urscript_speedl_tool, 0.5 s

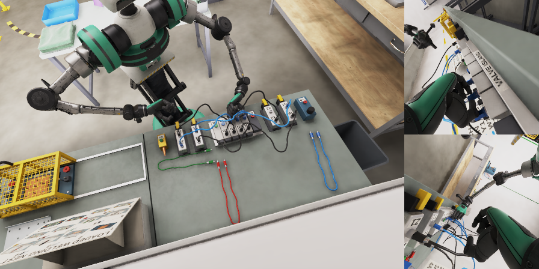R -215 810 532, 87 26 -42, 43 0 90, 12, tips 17 28 107, 17 66 108, 6 43 74, -10 40 66, -21 39 59. L 112 910 550, 30 14 -95, 95 0 30, 6, tips 17 -32 106, 18 -62 108, 6 -43 74, -10 -40 66, -21 -39 59. Base. Camera 992, -8 89 45, 100 9 0

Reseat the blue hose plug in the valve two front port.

speedl(in_tool([0.000, 0.000, 0.000, 0.00, 0.00, 0.00]), a=5) # right
rq_move(225) # right
set_thumb([0.000, 0.000, 0.000]) # right
set_index([0.000, 0.000, 0.000]) # right
set_middle([0.000, 0.000, 0.000]) # right
set_ring([0.000, 0.000, 0.000]) # right
set_little([0.000, 0.000, 0.000]) # right
speedl(in_tool([-0.002, -0.003, 0.001, 0.00, 0.00, 0.00]), a=5) # left
rq_move(255) # left
set_thumb([0.001, -0.011, 0.000]) # left
set_index([0.002, 0.008, -0.001]) # left
set_middle([0.000, 0.000, 0.000]) # left
set_ring([0.000, 0.000, 0.000]) # left
set_little([0.000, 0.000, 0.000]) # left
set_base([0.000, 0.000, 0.000])
